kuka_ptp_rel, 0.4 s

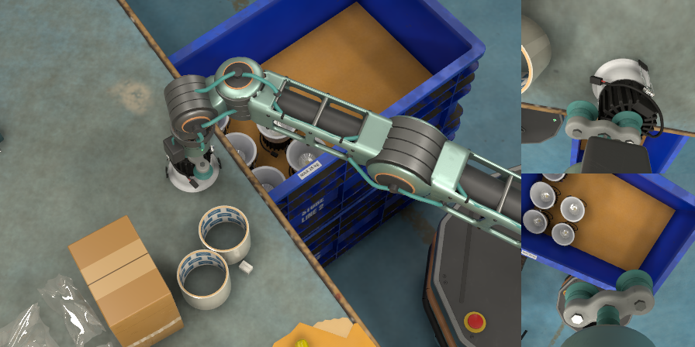R joints 154 1 4 79 10 -75 -7, 586 -244 964, 0 0 -100, 0 -100 0, 40. L joints 113 -10 9 25 39 -82 19, 739 160 841, 7 -1 -100, 70 -71 6, 0. Torso joints 405. Camera 449 779 2122, 12 -43 -89, -98 -20 -4

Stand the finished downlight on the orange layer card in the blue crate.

R: PTP_REL {A1 0.15, A2 0.03, A3 0.01, A4 0.19, A5 0.00, A6 0.09, A7 0.00}
L: PTP_REL {A1 2.57, A2 -2.16, A3 -2.03, A4 -1.34, A5 -1.65, A6 -5.25, A7 2.43}
